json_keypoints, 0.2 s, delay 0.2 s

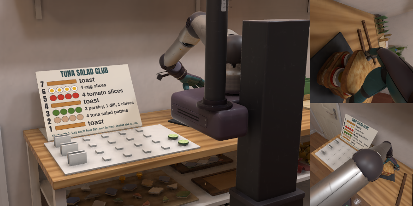R 663 -267 100, -45 -22 -87, 43 -90 1, 96, tips 18 -17 120, 22 108 122, 4 106 123, -13 123 111, -29 120 90. Base. Camera -831 708 529, 87 -44 -24, -45 -89 -1
{"arm": {"points": [717.1, -241.0, 203.7, 638.4, -214.7, 99.4, 687.8, -319.6, 100.1], "thumb": [17.7, -17.0, 119.8], "index": [21.8, 108.1, 121.9], "middle": [3.6, 105.7, 123.2], "ring": [-12.6, 123.3, 110.9], "little": [-29.0, 119.6, 89.6]}, "base": [0.0, 0.0, 0.000]}

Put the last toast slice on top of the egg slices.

{"arm": {"points": [717.5, -243.5, 183.5, 639.2, -216.5, 79.6, 686.0, -320.5, 79.9], "thumb": [17.5, -9.8, 122.1], "index": [21.7, 104.1, 123.4], "middle": [3.8, 101.7, 123.8], "ring": [-12.4, 123.7, 110.4], "little": [-29.0, 119.5, 89.7]}, "base": [-0.1, 0.1, 0.000]}
